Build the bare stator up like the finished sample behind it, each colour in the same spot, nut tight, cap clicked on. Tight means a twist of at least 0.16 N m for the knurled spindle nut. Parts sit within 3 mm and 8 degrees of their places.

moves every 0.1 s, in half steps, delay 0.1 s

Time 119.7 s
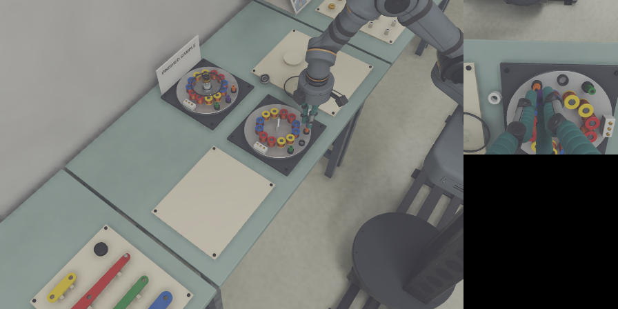C557 R557776456501600500511500401011e590654454

R483514465
R491510482
hold
R499500498
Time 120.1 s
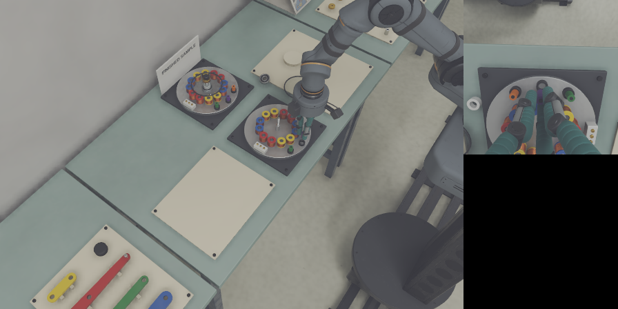C557 R554779449501600500511500401011e586656449

R500500500
hold
R500502500
R502510499
R502518496
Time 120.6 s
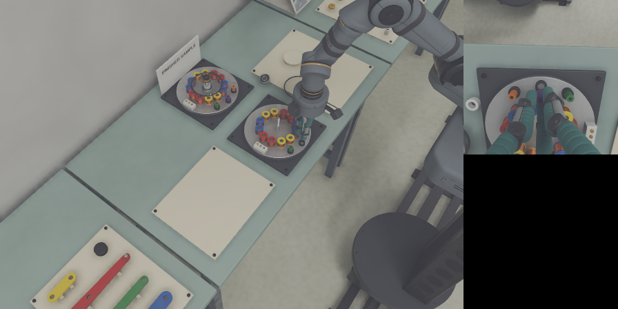C557 R554780449500600499511499401011e585657448

R500520497501500502500
R499520498
R500518500
R500518500
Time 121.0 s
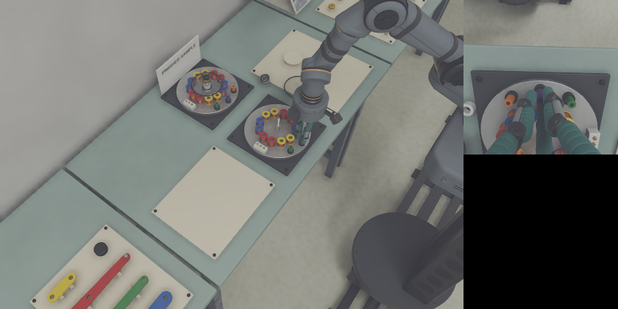C557 R554784449500600500511500401011e583659448

R500516500
R500516500500500500514
R500508500499500498509
hold
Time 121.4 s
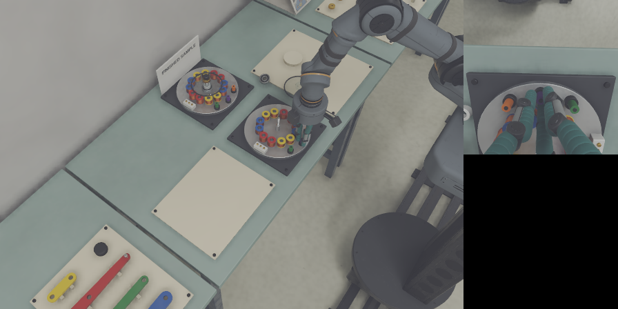C557 R554787449500600500511500401015e582662448

R502500499500500500500
hold
R500500500
hold
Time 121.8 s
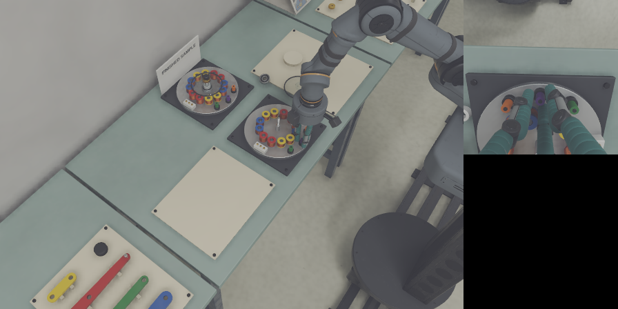C557 R554787449500600500511500401020e581662448

hold
R500492500
R500482500
R500470500
R500460503502498499533
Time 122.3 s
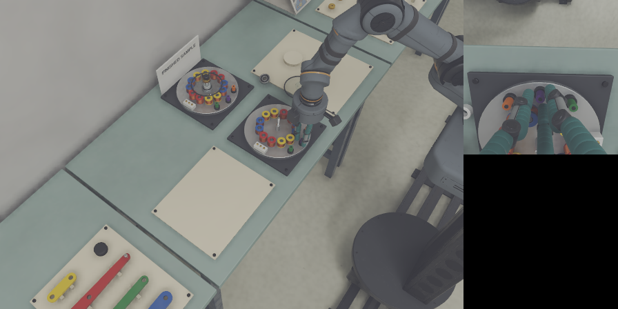C557 R554785449500600500511500401020e582660448

R494448512503494498500
R490440526505490496500
R480440552508484497500
R471450576508480497500
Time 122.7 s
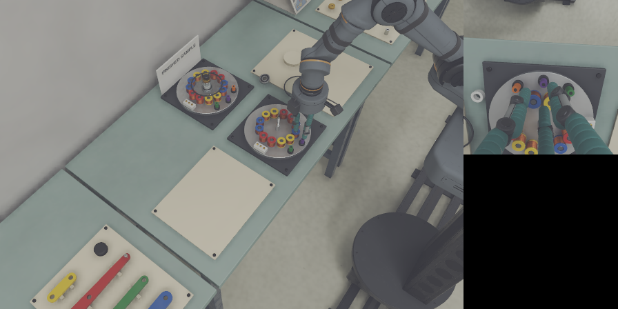C557 R553774452501600502515502401034e587654448

R463470592509480495500
R461490599509480495500
R459506600509480495500
R461516602509480495500
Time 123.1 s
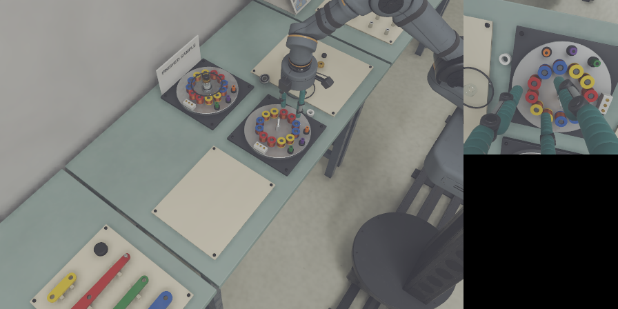C557 R545767470503600508530507405053e587655456

R461526599510480497500
R462532598510480497500
R463536595510480497500
R462538594510480497500
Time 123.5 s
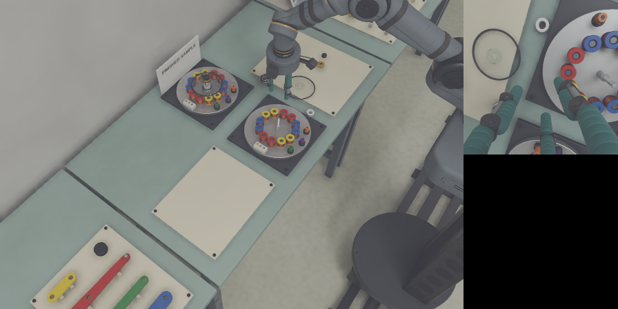C557 R537771492505599515544511411053e580667465

R463542592512480499500
R464546590512478499500
R470542575512478499500
R476534557510480497500
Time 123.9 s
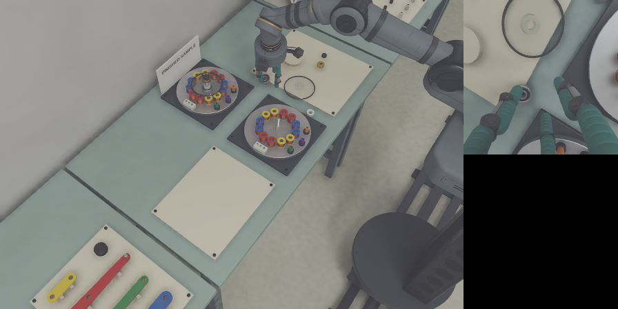C557 R530780512506597522557515419053e574685472

R483522536509484498500
R489514519507488499500
R493508511
hold
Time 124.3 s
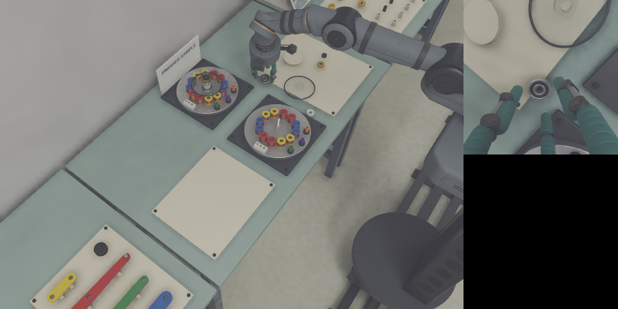C557 R526785521505596528567517428053e572697474

hold
hold
R501510504500502500500
R502520506498504501500
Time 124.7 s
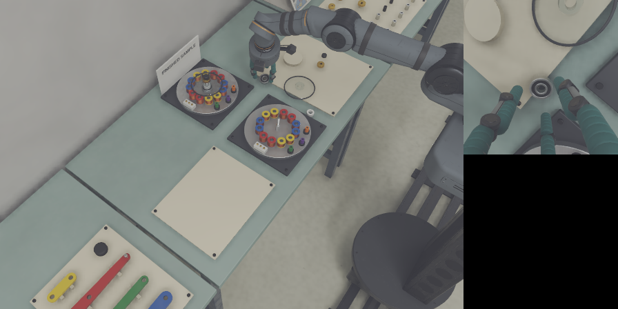C557 R526786521504596528567518428054e572698473

R501524507498504501500
R501522507498504501500
R502522503
R504520505500500500476
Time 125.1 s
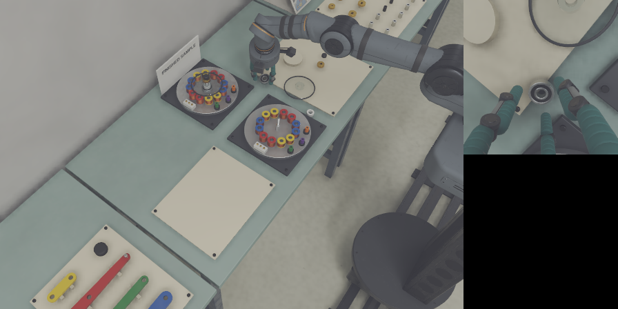C557 R526790523505596527565518426053e572705474

R501514504
R500508503
hold
hold
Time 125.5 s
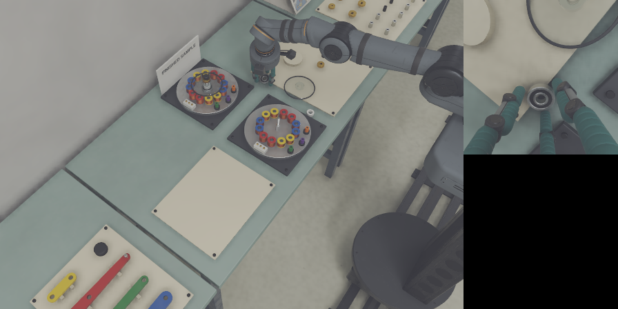C557 R527793523505596527565517426043e573709474

hold
hold
hold
R500490500
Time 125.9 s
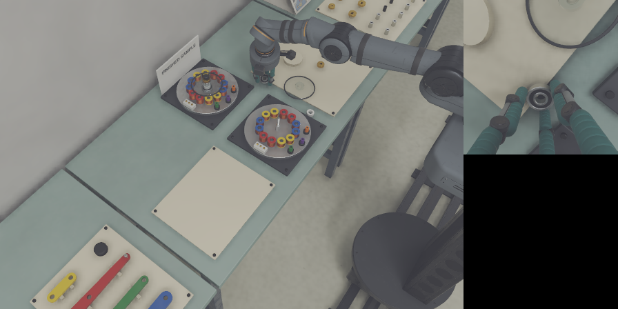C557 R527794523505596527565517426039e572709474

R500480497
R502470486497502502500
R504462469497506505500
R509452447494508505500
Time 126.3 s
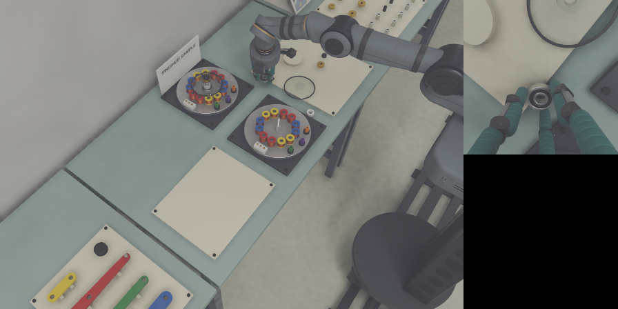C557 R527790522504596527565518426039e573702475

R512448427494508505500
R514448418491508505500e520410474
R515452412491508505500e522424470
R516458411491508505500
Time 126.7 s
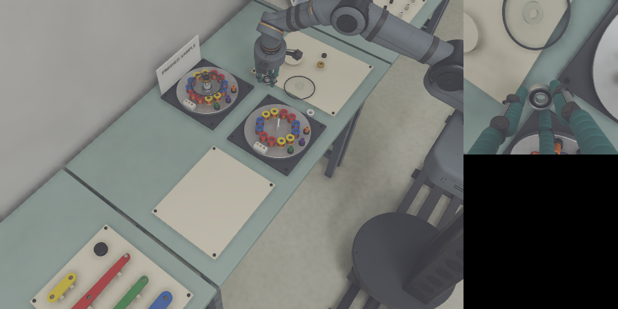C557 R528779508500597523559518422039e575679470

R515462409491508505500
R516466406490508503500
R514470405491508502500
R514480405492508503500
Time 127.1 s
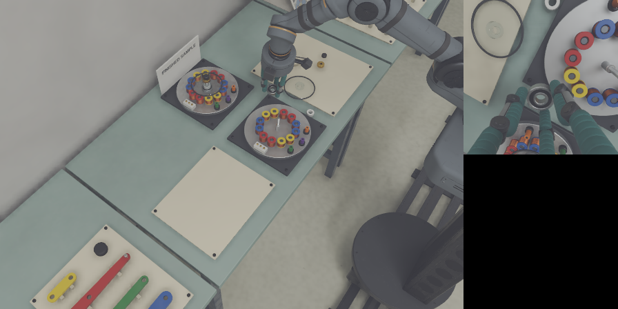C557 R531770488496598517554516417039e581665462

R513490406491506505500
R512504422491506505500
R508514443492508506500
R504516466494506505500
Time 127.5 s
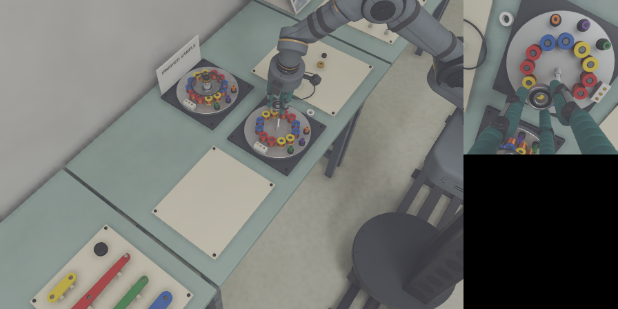C557 R534768468493599512549514414039e584658453

R502514483494504502500
R502508493
hold
hold
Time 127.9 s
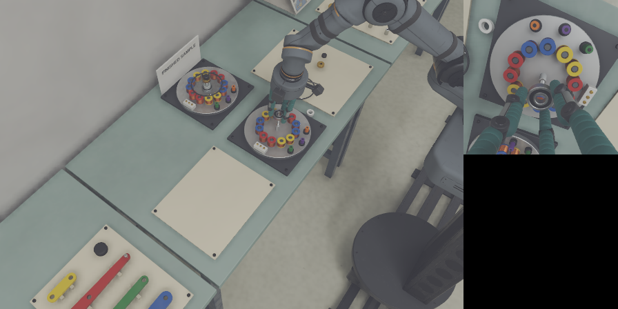C557 R535771463491599509545512412039e584658452

R500508500
R500522500
R500536500
R502544499
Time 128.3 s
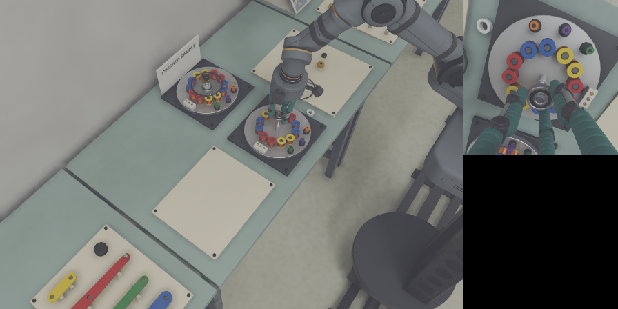C557 R535773463491599509545512412039e583659452

R502540499
R500530500
R500524500
R500524500
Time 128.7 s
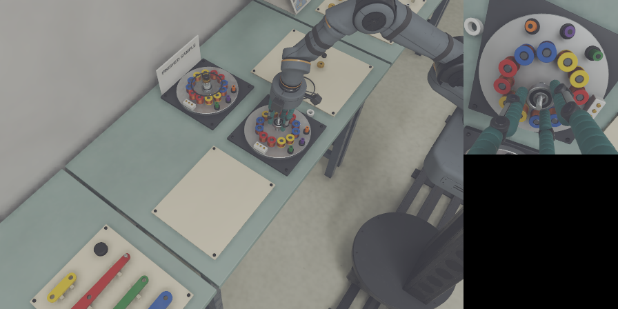C557 R535782463491599509545512412039e580664452

R502526499
R502526499
R502522499
R502514499500500500515
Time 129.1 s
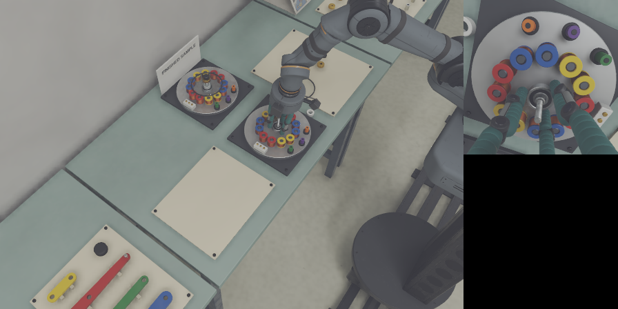C557 R535788463491599509545512412039e578668453

R502506499500500500508
hold
hold
R500502500
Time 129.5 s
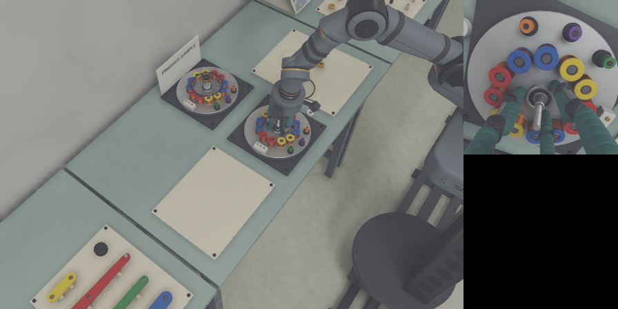C557 R535789463491599509545512412046e577670453

hold
hold
R500492500
R500478500
R498462501
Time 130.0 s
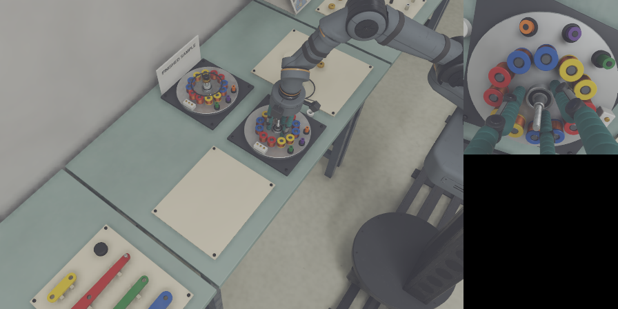C557 R535789463491599509545512412046e577669453

R500450500
R500436500
R502430503500500500495
R521440517500502497500
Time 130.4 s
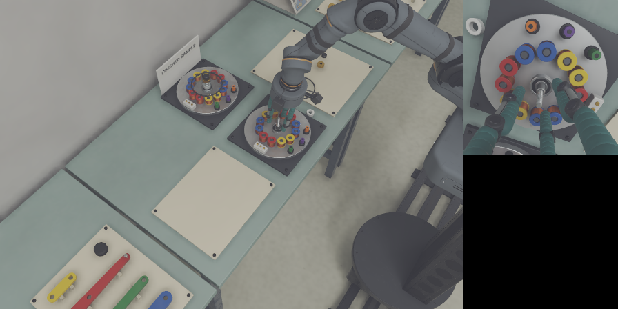C557 R535778463491599509545512412047e581662452

R543460532501504494500
R561484546501504492500
R572504553500504490500
R573520554500506490500
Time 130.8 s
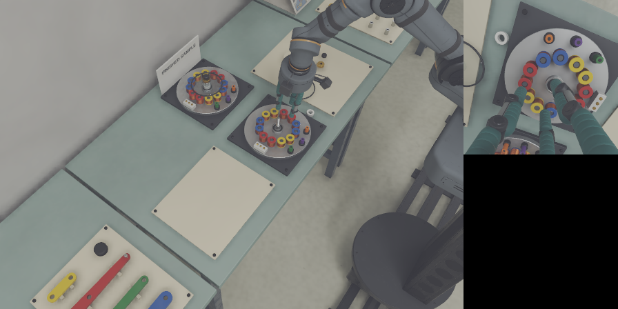C557 R543769469494599510544511411042e589654455

R572532553503506490500
R565546548503504490500
R556554540501504492500
R542552531501504492500
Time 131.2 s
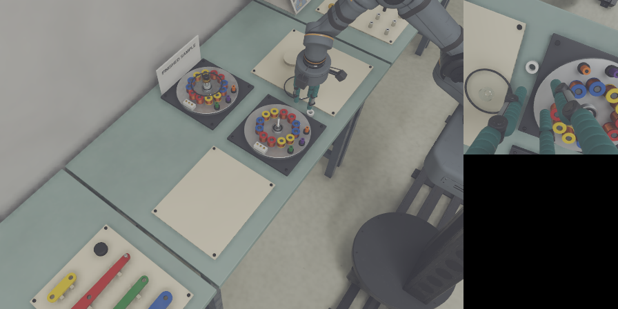C557 R559775481501599510541509409042e592655464

R529546521501506492500
R516532510502504493500
R507518505502502496500
R501506502
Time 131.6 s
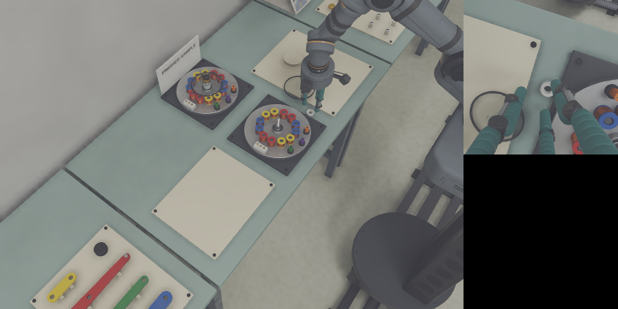C557 R566786486508599511539507408042e589662468

hold
hold
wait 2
R499500498
hold
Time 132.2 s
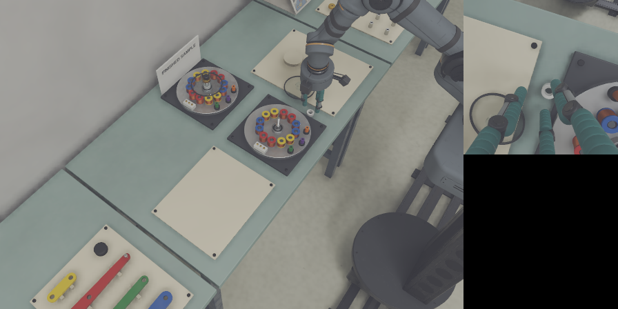C557 R566786486508599511538507408042e589663468

hold
hold
R501518502502500499500
R502536503502500496500
R500538503
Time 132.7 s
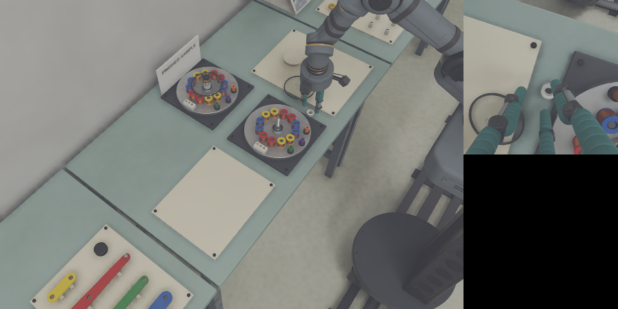C557 R566788486508599512538508408042e588664468

R498530501502500499480
R502518499
R502508499501500502500
hold
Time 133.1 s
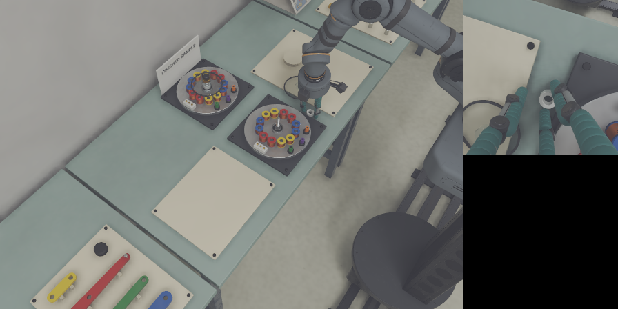C557 R566795486510599513539508408036e584670469

hold
hold
hold
hold
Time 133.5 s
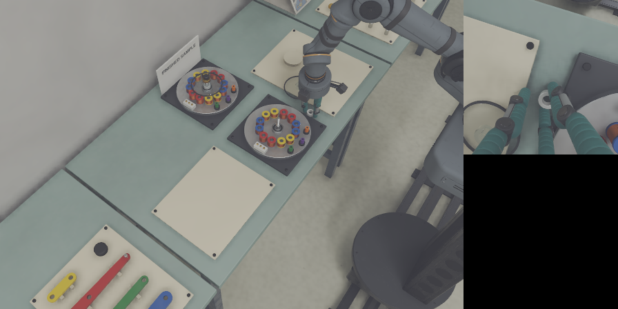C557 R566795486510599513538508408031e585670469

R500494500
R500486500
R500478500
R499472498e518482496
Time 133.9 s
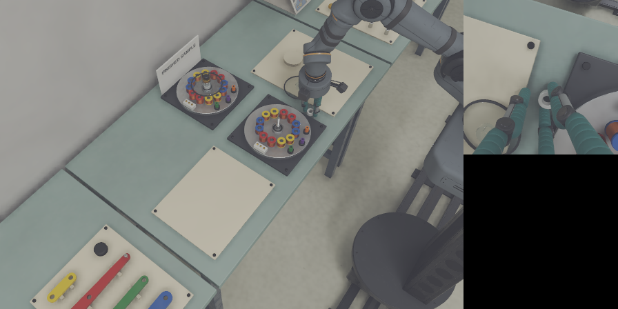C557 R566793486509599513538508408030e585669469

R493462495
R485450491
R467440477
R450436465
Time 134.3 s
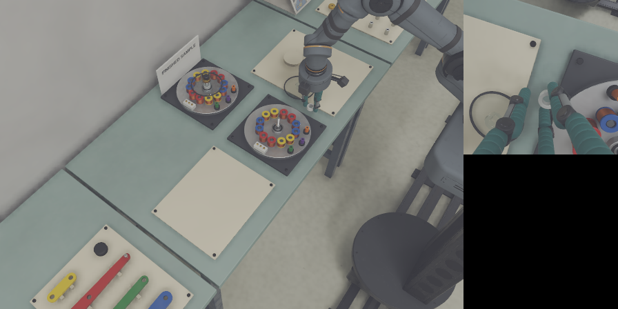C557 R565785485509599513538508408030e589663467

R438442457
R430454453
R425468450
R424480448
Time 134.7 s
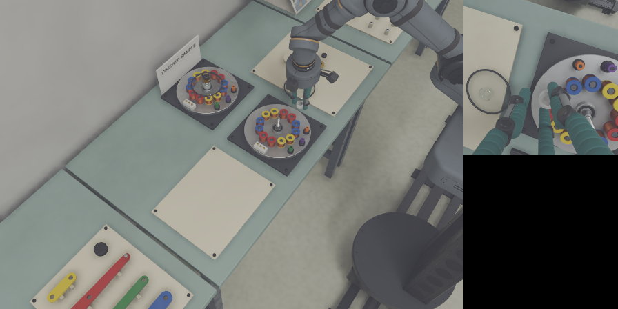C557 R552772476510599512538508408030e586658459

R436492454
R450502465
R470508481
R484508492
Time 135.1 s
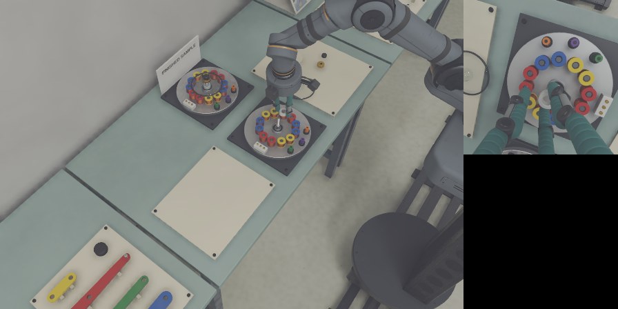C557 R538769466510599513538508408030e578662451

R492504496
hold
R500500500
hold
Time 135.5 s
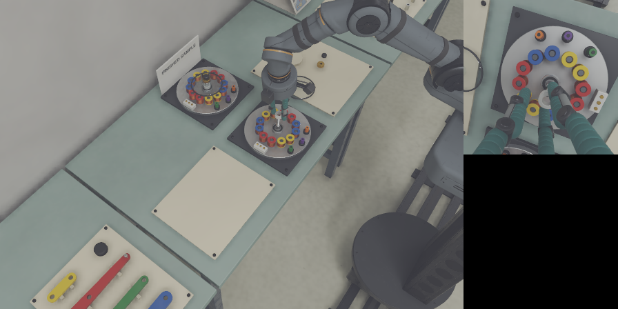C557 R536770465510599512538508408030e576664450

hold
hold
R500508500
R502520499
R502536499
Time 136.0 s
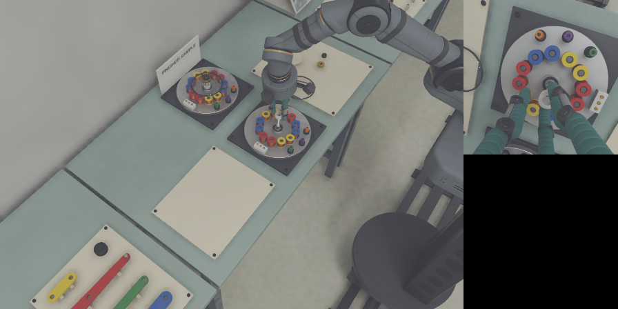C557 R536771465510599512538508408030e576664450

R500546500
R500542500
R500532500
R500526500
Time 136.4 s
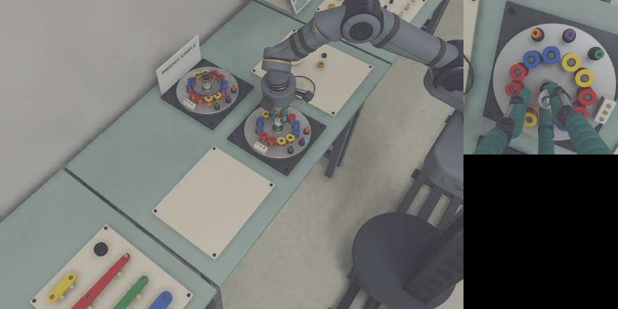C557 R536780465510599513538508408030e573669450

R500524500
R500522497
R500516497500500500514
R502508499500500500509
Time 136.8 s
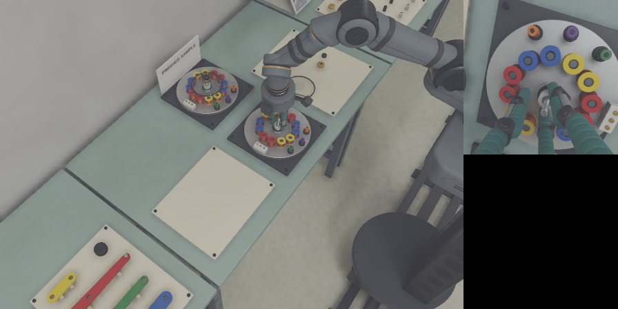C557 R536785465510599513538508408030e572673450

hold
hold
hold
hold
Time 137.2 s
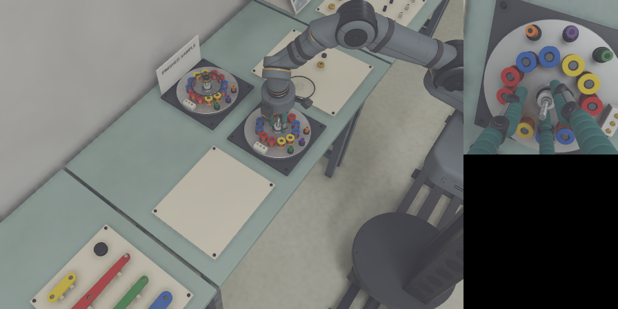C557 R536786465510599513538508408039e572674450

R500490500
R500480500
R500470500
R500460500
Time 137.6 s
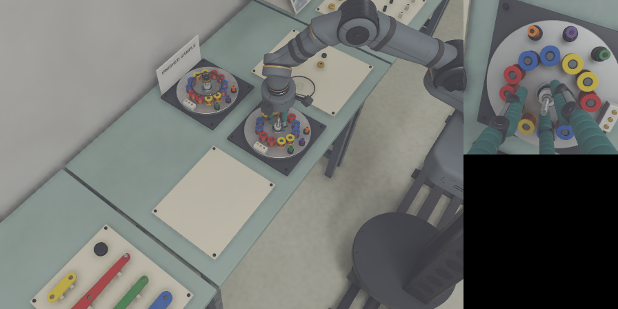C557 R536783465510599513538508408039e572672450

R499448498
R502442503500500500511
R511450524498500501500
R521464550496500501500
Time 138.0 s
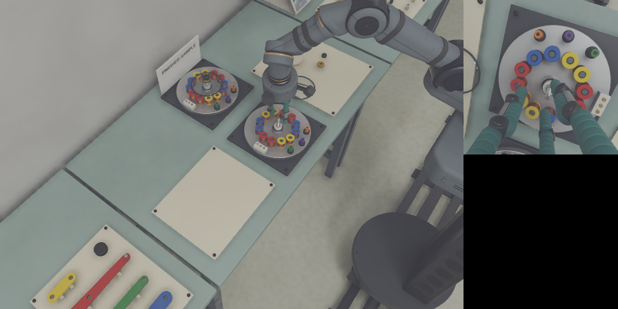C557 R536772466509599513538508408043e576665450

R531486569494502502500
R539506582494502502500
R538520584495500504500
R537528583495500504500
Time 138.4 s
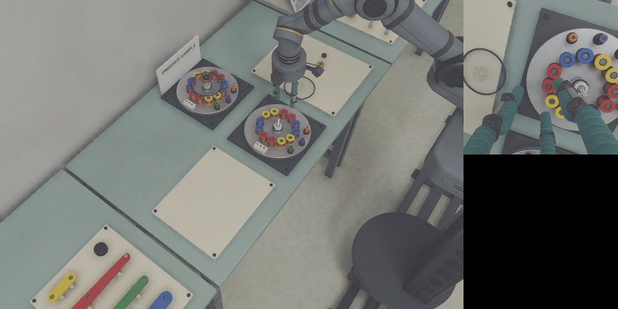C557 R544770481507599509538506408050e583661460

R537532580495500504500
R536534578495500504500
R536538578495500504500
R534538575494500505500
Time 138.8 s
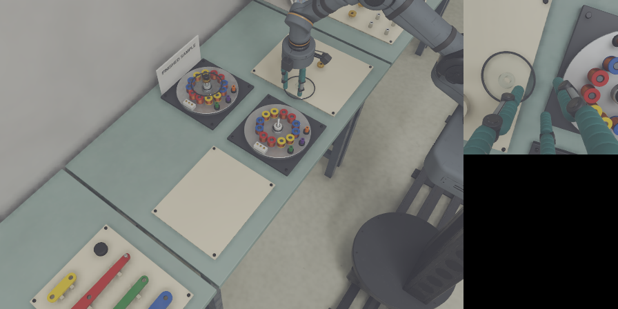C557 R552777499504600505538503407050e588665474

R528532562495500507500
R521526547497500505500
R512518529498500504500
R507510515497500502500
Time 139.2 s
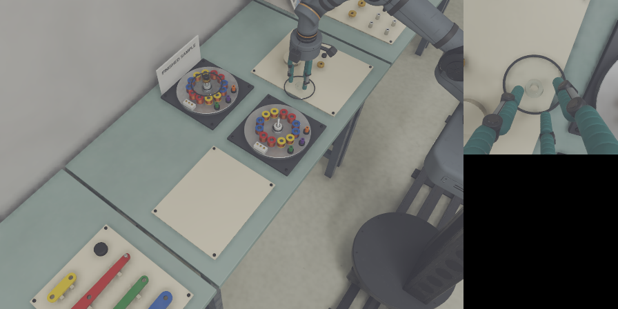C557 R557784512501600501538500407050e593671486

hold
R501502502
hold
hold
